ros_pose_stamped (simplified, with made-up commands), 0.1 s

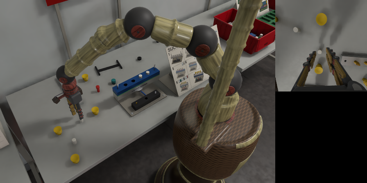R 550 443 68, 0 0 -100, 100 -3 0, 39. Base. Camera -210 732 1018, 50 -47 -72, -69 -72 -1
pose: {position: {x: 0.5497, y: 0.4430, z: 0.0682}, orientation: {x: 0.716, y: 0.698, z: 0.000, w: 0.002}}
gripper: {position: 0.0392}
base: {forward: 0.0000, left: 0.0000, turn_left: 0.000}

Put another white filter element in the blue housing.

pose: {position: {x: 0.5489, y: 0.4432, z: 0.0671}, orientation: {x: 0.716, y: 0.698, z: -0.001, w: 0.002}}
gripper: {position: 0.0302}
base: {forward: 0.0001, left: 0.0001, turn_left: 0.000}
